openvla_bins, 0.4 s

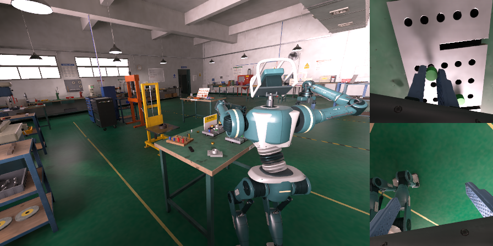R 931 -86 1201, 6 96 27, 100 -7 2, 110. L 545 67 1491, 6 96 27, 37 23 -90, 19. Base. Camera 568, -6 -96 -27

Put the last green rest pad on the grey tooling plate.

128 128 128 128 128 128 255 128 131 129 128 128 128 0 128 128 128
